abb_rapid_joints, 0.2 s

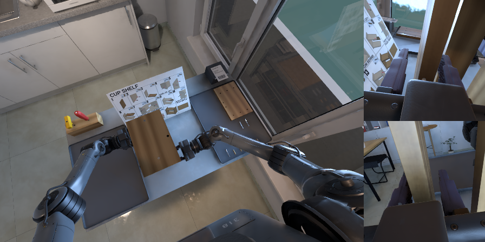R joints 8 27 -46 73 -52 38 -7, 306 6 187, 0 100 0, 100 0 0, 42. L joints 42 20 -83 32 -29 76 16, 484 74 187, 0 -100 0, -100 0 0, 47. Torso joints 660. Base. Camera 209 -22 965, 30 -13 -94, -40 -92 0
T_ROB_R: MoveAbsJ [8.3,26.9,-46.5,72.6,-51.8,38.4,-6.9], vmax, fine, tool0;
T_ROB_R: g_MoveTo 42.2;
T_ROB_L: MoveAbsJ [41.9,19.7,-82.7,32.3,-29.2,76.1,16.1], vmax, fine, tool0;
T_ROB_L: g_MoveTo 47.3;
Set_torso [659.9];
Set_base [0.0,0.0,0.0];

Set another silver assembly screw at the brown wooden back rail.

T_ROB_R: MoveAbsJ [8.5,30.3,-46.2,72.4,-53.4,41.8,-7.8], vmax, fine, tool0;
T_ROB_L: MoveAbsJ [42.5,21.7,-84.6,31.1,-28.8,79.4,16.4], vmax, fine, tool0;
